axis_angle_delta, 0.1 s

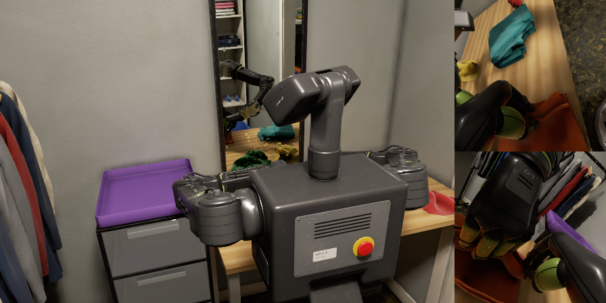R 483 -78 872, -5 38 -93, -11 92 38, 0, tips 16 43 122, 21 59 125, 4 57 124, -12 54 122, -27 55 109. L 375 -96 862, -9 19 -98, -43 88 21, 0, tips 15 -37 125, 21 -53 126, 3 -49 127, -13 -48 122, -28 -50 110. Base. Camera -564 313 1580, 90 -18 -40, -22 -97 -6

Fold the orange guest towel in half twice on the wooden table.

right position: 0.0 0.1 0.1; rotation: 0.04 -0.94 -0.35 0.1; gripper: 0.0; thumb: 0.1 1.0 -0.4; index: -0.1 -0.9 -0.3; middle: 0.0 -0.3 -0.2; ring: 0.0 0.0 0.0; little: 0.0 0.0 0.0
left position: -0.1 0.2 0.2; rotation: 0.23 -0.80 0.55 0.1; thumb: 0.5 -3.8 -2.0; index: -0.3 2.2 -1.0; middle: 0.3 1.2 -0.7; ring: 0.0 0.1 0.0; little: 0.1 0.2 -0.1
base: 0.0 0.0 0.0
